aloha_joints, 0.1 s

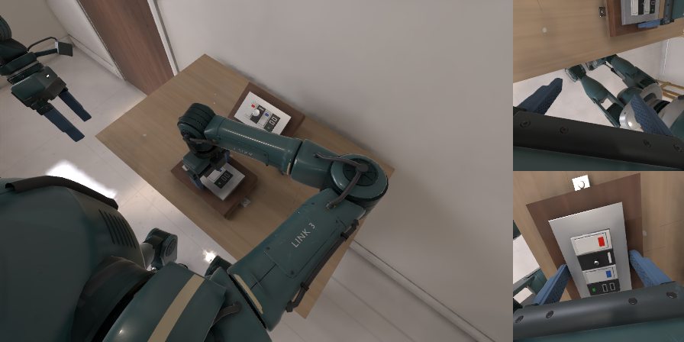R joints 84 27 -96 115 -99 84 13, 359 -55 57, 0 0 -100, 97 -25 0, 95. L joints 84 83 -75 131 -59 82 -170, 290 230 189, -14 -48 -87, -57 -68 47, 110. Torso joints 396. Base. Camera 139 -267 647, 41 16 -90, 40 -92 2
[1.469, 1.457, -1.318, 2.283, -1.032, 1.425, -2.970, 1.00, 1.465, 0.475, -1.680, 2.009, -1.721, 1.467, 0.228, 0.87, 0.396, 0.000, 0.000, 0.000]

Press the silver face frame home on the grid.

[1.469, 1.457, -1.318, 2.283, -1.032, 1.424, -2.970, 1.00, 1.468, 0.476, -1.678, 2.010, -1.717, 1.469, 0.228, 0.87, 0.396, 0.000, 0.000, 0.000]
